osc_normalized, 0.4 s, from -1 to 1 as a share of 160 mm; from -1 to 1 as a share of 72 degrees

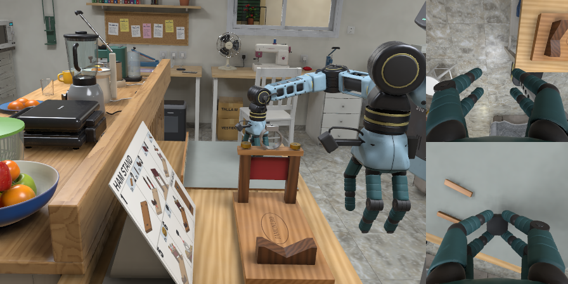R 481 -394 56, 1 1 -100, 50 -86 -1, 12, tips 19 -13 130, 19 15 130, -19 13 130, -19 -12 130. L 401 467 281, 0 0 -100, 2 -100 0, 46, tips 19 31 131, 19 -31 131, -19 -31 131, -19 31 131. Base. Camera 646 1018 573, -1 -95 -32, -100 0 3

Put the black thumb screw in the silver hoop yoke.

[0.006, 0.000, 0.212, 0.000, 0.000, 0.000, 1.00, 0.000, 0.000, 0.000, 0.000, -0.006, -0.003, 0.000, -0.008, -0.004, 0.000, 0.006, -0.003, 0.000, 0.000, 0.000, 0.000, 0.000, 0.000, 0.18, 0.000, 0.000, 0.000, 0.000, 0.000, 0.000, 0.000, 0.000, 0.000, 0.000, 0.000, 0.000, 0.000, 0.000, 0.000]
